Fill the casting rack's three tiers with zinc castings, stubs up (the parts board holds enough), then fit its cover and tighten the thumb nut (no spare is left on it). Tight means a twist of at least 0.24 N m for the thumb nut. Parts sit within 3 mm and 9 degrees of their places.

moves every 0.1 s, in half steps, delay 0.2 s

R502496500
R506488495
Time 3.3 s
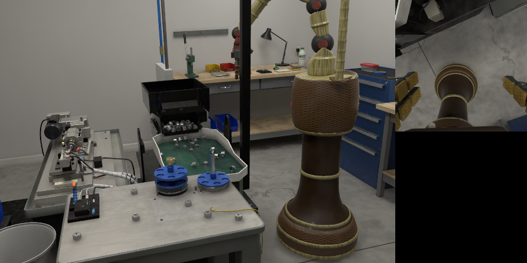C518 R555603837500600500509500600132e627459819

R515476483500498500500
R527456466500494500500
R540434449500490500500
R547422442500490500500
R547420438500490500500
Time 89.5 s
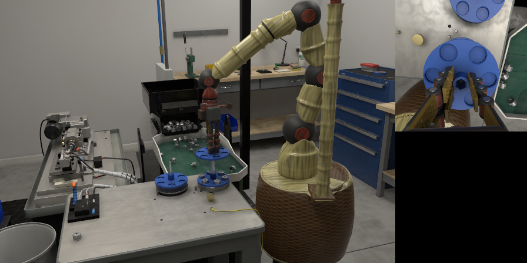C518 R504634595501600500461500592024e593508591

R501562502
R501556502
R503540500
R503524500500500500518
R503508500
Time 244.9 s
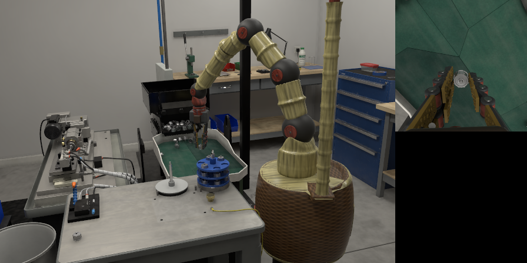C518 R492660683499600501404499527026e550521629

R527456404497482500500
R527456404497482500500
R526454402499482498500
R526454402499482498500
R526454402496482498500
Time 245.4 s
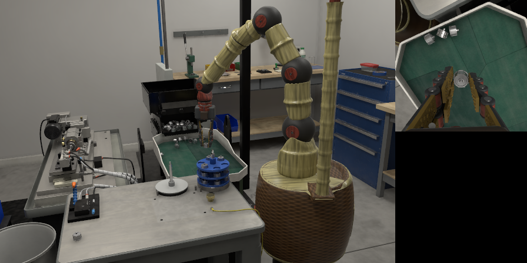C518 R499648657499600501401499511026e564511610

R527454404496482498500
R527454404497484500500
R527454404497484500500
R527454404497482500500
R525454405497482500500
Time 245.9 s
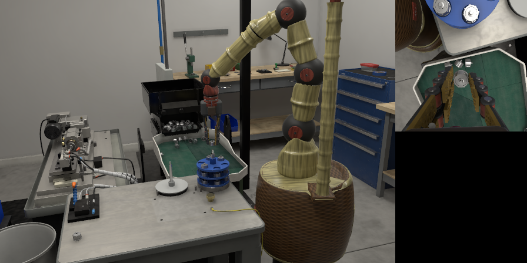C518 R506636631499600501400500495026e583505594

R526456406497482500500
R525462408496482498500e555496496
R524474410496484498500
R521502423496486498500
R516532439497488500500
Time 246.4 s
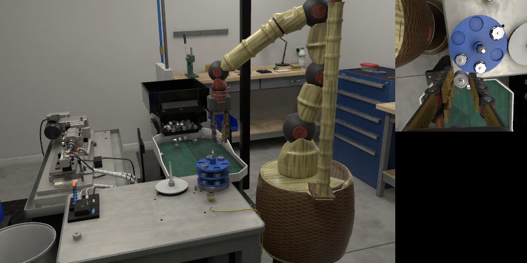C518 R513625605499600502402500478026e603505589

R509554465
R504564489497498500500
R503558500
R504542502498500501500
R504520502
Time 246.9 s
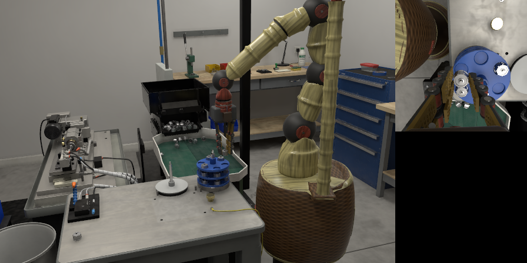C518 R517635591500600501405501470026e601505591

hold
hold
hold
hold
R501498502
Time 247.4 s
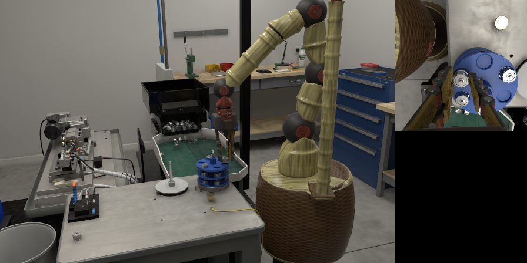C518 R517641591500600500405500470026e598505591

R502498503
R501498504
hold
hold
hold
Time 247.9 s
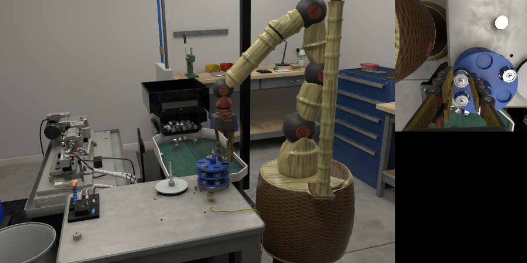C518 R517641592500600500405500470026e597505591

R503506500
R503516500
R503520500
R503516500500500500510
R503508500500500500509
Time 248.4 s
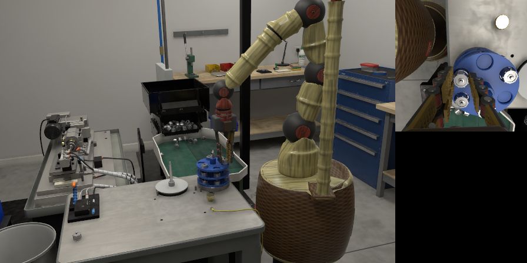C518 R517643591500600500405500470026e595505591

hold
hold
hold
hold
hold
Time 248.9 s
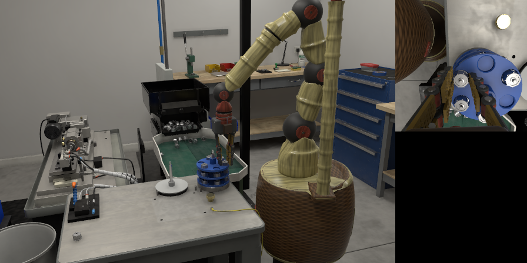C518 R517645591500600501405500470030e594505591

hold
R504482502
R499464498
R471454482497504502500
R444460463494508502500
